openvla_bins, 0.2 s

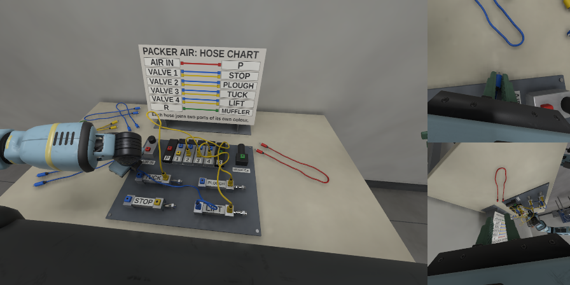R 551 -7 361, -67 19 72, -43 69 -58, 25. L -341 96 569, -47 40 79, 38 -71 59, 13. Base. Head 5 50. Camera 521, 0 -64 -76

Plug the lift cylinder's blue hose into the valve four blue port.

128 128 128 128 128 128 58 119 120 126 128 128 128 0 128 128 128 128 128
